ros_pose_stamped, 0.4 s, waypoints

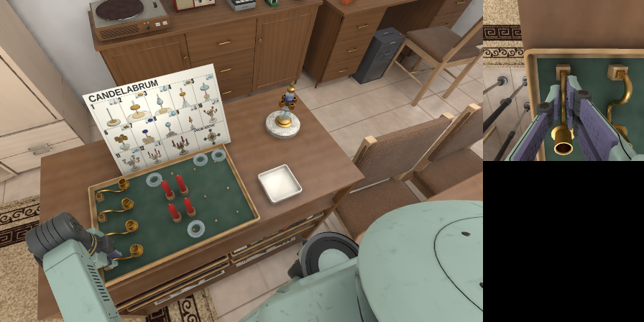R 452 495 47, 0 0 -100, 100 8 0, 7. Base. Camera 211 206 763, 52 -19 -83, -32 -95 2
pose: {position: {x: 0.4523, y: 0.4952, z: 0.0468}, orientation: {x: 0.678, y: 0.735, z: 0.002, w: 0.001}}
gripper: {position: 0.0073}
base: {forward: 0.0000, left: 0.0000, turn_left: 0.000}

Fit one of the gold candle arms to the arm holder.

pose: {position: {x: 0.4522, y: 0.4942, z: 0.0578}, orientation: {x: 0.678, y: 0.735, z: 0.002, w: 0.002}}
gripper: {position: 0.0043}
